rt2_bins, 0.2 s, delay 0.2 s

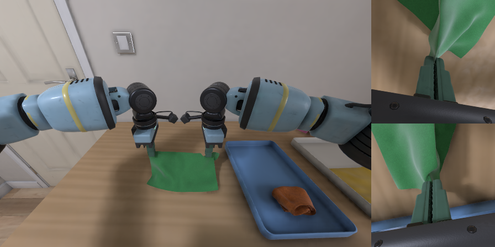R 570 -81 855, 0 0 -100, 100 1 0, 2. L 574 122 854, 1 0 -100, -100 -1 -1, 2. Base. Head 0 32. Camera 248 0 1180, 85 0 -53, 0 -100 0

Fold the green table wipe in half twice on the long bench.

0 128 128 128 128 128 128 253 140 116 121 128 123 128 254 128 128 128 128 128
